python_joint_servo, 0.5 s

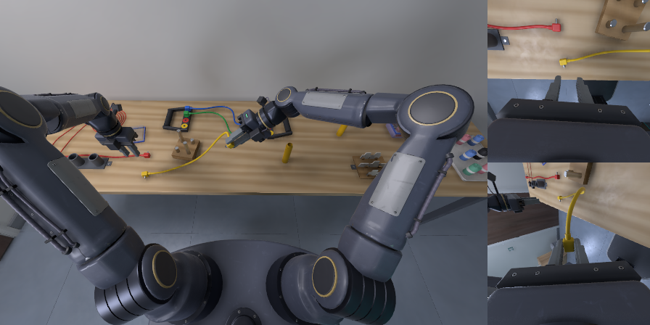R joints 12 48 37 92 7 48 -1, 470 46 256, -16 77 -62, 13 -61 -78, 21. L joints 21 34 -7 84 -15 55 -21, 482 429 170, 0 -4 -100, -4 -100 4, 30. Torso joints 584. Base. Camera 44 2 785, 55 1 -84, 1 -100 0
right.servo_j([0.217, 0.843, 0.637, 1.599, 0.130, 0.845, -0.013])
right.gripper.move(0.021)
left.servo_j([0.370, 0.591, -0.116, 1.463, -0.256, 0.961, -0.373])
left.gripper.move(0.030)
torso.move(0.584)
base.move(0.000, 0.000, 0.000)

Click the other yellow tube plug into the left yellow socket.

right.servo_j([0.217, 0.842, 0.638, 1.600, 0.131, 0.845, -0.014])
right.gripper.move(0.000)
left.servo_j([0.392, 0.722, -0.157, 1.468, -0.281, 0.799, -0.309])
